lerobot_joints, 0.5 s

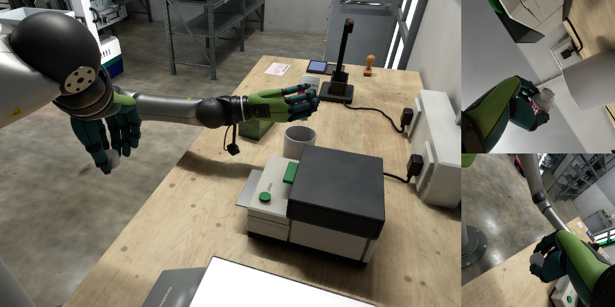R joints 89 12 -78 76 117 -80 -55, 488 91 208, 0 0 -100, -50 87 0, 22, tips 15 28 124, 21 65 125, 4 65 125, -12 60 121, -27 62 109. L joints 29 36 -18 78 -53 -25 9, 734 490 152, 58 81 3, -78 57 -24, 36, tips 19 -22 124, 21 -73 125, 4 -73 125, -13 -69 121, -28 -67 110. Camera 804 -209 502, -28 75 -59, 94 34 -1
{"right_j1.pos": 89.4, "right_j2.pos": 11.5, "right_j3.pos": -78.3, "right_j4.pos": 76.5, "right_j5.pos": 117.0, "right_j6.pos": -79.6, "right_j7.pos": -55.2, "right_grip.pos": 23, "right_thumb_x.pos": 14.8, "right_thumb_y.pos": 28.1, "right_thumb_z.pos": 124.1, "right_index_x.pos": 20.8, "right_index_y.pos": 64.7, "right_index_z.pos": 125.2, "right_middle_x.pos": 3.7, "right_middle_y.pos": 65.0, "right_middle_z.pos": 125.1, "right_ring_x.pos": -12.5, "right_ring_y.pos": 59.7, "right_ring_z.pos": 121.1, "right_little_x.pos": -27.1, "right_little_y.pos": 61.9, "right_little_z.pos": 109.2, "left_j1.pos": 29.4, "left_j2.pos": 35.7, "left_j3.pos": -18.3, "left_j4.pos": 78.4, "left_j5.pos": -52.8, "left_j6.pos": -25.2, "left_j7.pos": 8.7, "left_grip.pos": 37, "left_thumb_x.pos": 18.8, "left_thumb_y.pos": -21.7, "left_thumb_z.pos": 124.3, "left_index_x.pos": 20.7, "left_index_y.pos": -72.5, "left_index_z.pos": 125.2, "left_middle_x.pos": 3.6, "left_middle_y.pos": -72.8, "left_middle_z.pos": 125.4, "left_ring_x.pos": -12.8, "left_ring_y.pos": -69.4, "left_ring_z.pos": 121.1, "left_little_x.pos": -27.9, "left_little_y.pos": -66.7, "left_little_z.pos": 109.5}

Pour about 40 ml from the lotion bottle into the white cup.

{"right_j1.pos": 89.4, "right_j2.pos": 11.5, "right_j3.pos": -78.3, "right_j4.pos": 76.5, "right_j5.pos": 117.0, "right_j6.pos": -79.6, "right_j7.pos": -55.2, "right_grip.pos": 7, "right_thumb_x.pos": 19.0, "right_thumb_y.pos": 56.7, "right_thumb_z.pos": 113.8, "right_index_x.pos": 20.4, "right_index_y.pos": 43.3, "right_index_z.pos": 116.5, "right_middle_x.pos": 4.3, "right_middle_y.pos": 57.1, "right_middle_z.pos": 122.2, "right_ring_x.pos": -12.5, "right_ring_y.pos": 59.7, "right_ring_z.pos": 121.1, "right_little_x.pos": -27.0, "right_little_y.pos": 62.4, "right_little_z.pos": 109.3, "left_j1.pos": 29.4, "left_j2.pos": 35.8, "left_j3.pos": -18.3, "left_j4.pos": 78.5, "left_j5.pos": -52.7, "left_j6.pos": -25.2, "left_j7.pos": 8.6, "left_grip.pos": 22, "left_thumb_x.pos": 20.6, "left_thumb_y.pos": -68.6, "left_thumb_z.pos": 103.3, "left_index_x.pos": 20.1, "left_index_y.pos": -45.5, "left_index_z.pos": 116.2, "left_middle_x.pos": 4.5, "left_middle_y.pos": -57.3, "left_middle_z.pos": 120.3, "left_ring_x.pos": -12.0, "left_ring_y.pos": -64.8, "left_ring_z.pos": 120.1, "left_little_x.pos": -27.8, "left_little_y.pos": -66.6, "left_little_z.pos": 109.5}
